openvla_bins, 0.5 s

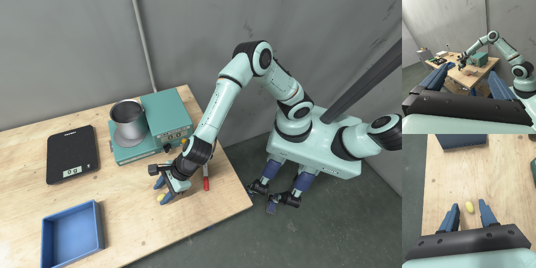R -128 195 613, -53 68 51, -48 -74 47, 46. L 510 102 312, -92 -30 25, 37 -49 79, 94. Camera 663, 4 -56 -83

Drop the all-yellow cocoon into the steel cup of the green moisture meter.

123 136 136 128 128 128 123 128 128 128 128 128 128 255
